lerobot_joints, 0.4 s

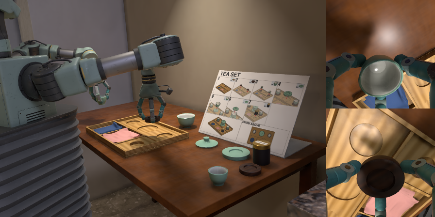R joints 109 54 -113 112 -111 95 50, 454 -292 105, 0 0 -100, -91 40 0, 63, tips 0 -39 146, 34 20 146, -35 20 146. L joints 106 26 -111 84 -103 83 7, 600 135 130, 16 -7 -99, 90 -40 17, 47, tips 0 30 146, 27 -16 146, -29 -17 147. Torso joints 301. Base. Camera -536 -987 442, 82 52 -24, 52 -85 -7
{"right_j1.pos": 109.1, "right_j2.pos": 54.2, "right_j3.pos": -113.0, "right_j4.pos": 112.1, "right_j5.pos": -111.4, "right_j6.pos": 94.9, "right_j7.pos": 50.3, "right_grip.pos": 44, "right_thumb_x.pos": 0.0, "right_thumb_y.pos": -38.9, "right_thumb_z.pos": 146.1, "right_index_x.pos": 34.0, "right_index_y.pos": 19.7, "right_index_z.pos": 146.3, "right_middle_x.pos": -34.6, "right_middle_y.pos": 20.0, "right_middle_z.pos": 146.4, "left_j1.pos": 106.1, "left_j2.pos": 26.4, "left_j3.pos": -110.5, "left_j4.pos": 83.6, "left_j5.pos": -103.4, "left_j6.pos": 83.3, "left_j7.pos": 6.5, "left_grip.pos": 33, "left_thumb_x.pos": 0.0, "left_thumb_y.pos": 30.2, "left_thumb_z.pos": 146.1, "left_index_x.pos": 27.3, "left_index_y.pos": -15.9, "left_index_z.pos": 146.4, "left_middle_x.pos": -29.0, "left_middle_y.pos": -16.5, "left_middle_z.pos": 146.6, "t1.pos": 301.5, "forward.pos": 0.0, "left.pos": 0.0, "turn_left.pos": 0.0}

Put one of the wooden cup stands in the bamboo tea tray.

{"right_j1.pos": 104.7, "right_j2.pos": 38.4, "right_j3.pos": -110.1, "right_j4.pos": 99.0, "right_j5.pos": -108.1, "right_j6.pos": 92.8, "right_j7.pos": 41.6, "right_grip.pos": 34, "right_thumb_x.pos": 0.0, "right_thumb_y.pos": -32.1, "right_thumb_z.pos": 144.6, "right_index_x.pos": 25.3, "right_index_y.pos": 14.8, "right_index_z.pos": 144.4, "right_middle_x.pos": -25.4, "right_middle_y.pos": 14.8, "right_middle_z.pos": 144.6, "left_j1.pos": 106.2, "left_j2.pos": 26.5, "left_j3.pos": -110.5, "left_j4.pos": 83.7, "left_j5.pos": -103.4, "left_j6.pos": 83.3, "left_j7.pos": 6.6, "left_grip.pos": 23, "left_thumb_x.pos": 0.0, "left_thumb_y.pos": 22.7, "left_thumb_z.pos": 144.0, "left_index_x.pos": 19.3, "left_index_y.pos": -12.4, "left_index_z.pos": 144.4, "left_middle_x.pos": -19.8, "left_middle_y.pos": -9.4, "left_middle_z.pos": 143.5, "t1.pos": 301.5, "forward.pos": 0.0, "left.pos": -0.1, "turn_left.pos": 0.0}
